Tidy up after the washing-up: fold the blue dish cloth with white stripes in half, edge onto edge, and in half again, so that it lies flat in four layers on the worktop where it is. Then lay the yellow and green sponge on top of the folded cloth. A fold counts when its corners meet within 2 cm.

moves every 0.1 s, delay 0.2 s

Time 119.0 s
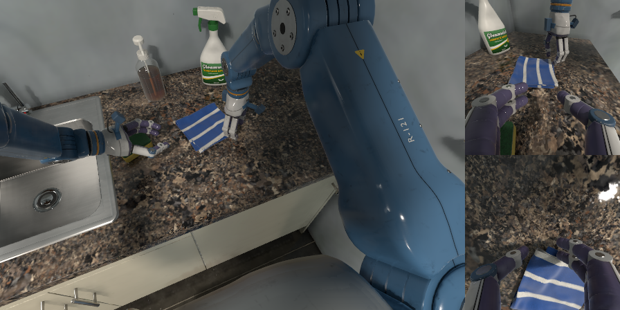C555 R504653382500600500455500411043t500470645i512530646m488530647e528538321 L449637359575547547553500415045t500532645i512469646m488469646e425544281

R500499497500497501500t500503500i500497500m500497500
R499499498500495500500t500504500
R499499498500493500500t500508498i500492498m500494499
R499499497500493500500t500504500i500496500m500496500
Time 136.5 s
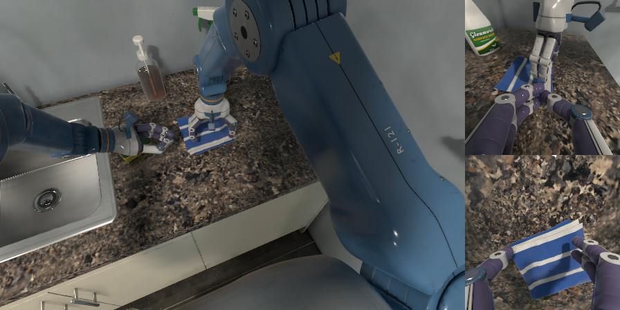C555 R486647371496600500400496491092t500445645i512554647m488554647e515532311 L454638359576549542548500412000t500504644i512495647m488496646e428544283

R502499495499482497500 L449505494506490496500i500468499m500469499
R502498495499481498500 L449505495507490495500t500520497i500476497m500479497
R502498495498480498500 L452506495506490495500
R503499495498481497500 L458505495506492496500
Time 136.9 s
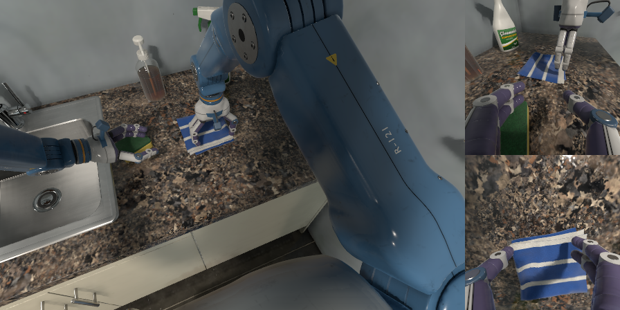C555 R487647370500600498405499469091t500446645i512553647m488553647e514533312 L437640358572543554558504419071t500547647i512459649m488458649e415548279

R503501495498481497500 L468503496504494498500
R503502495498482498500 L480501497503496499500
R503505496498486499500 L491500498
R502508496498491499500
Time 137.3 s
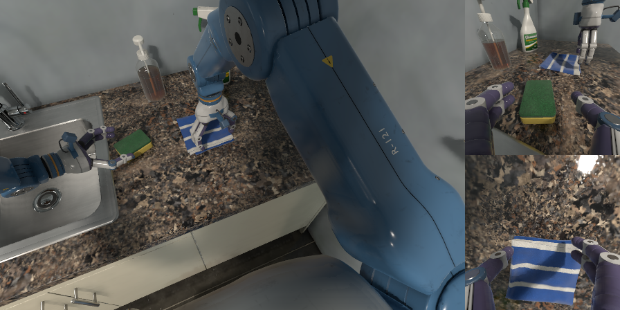C555 R488647369505600496417502444091t500446645i512553647m488553647e513534311 L419643357568534565567506426090t500554645i512447647m488447647e403555274

R501506497499495500500
R501501498500498500500
hold
R500498497
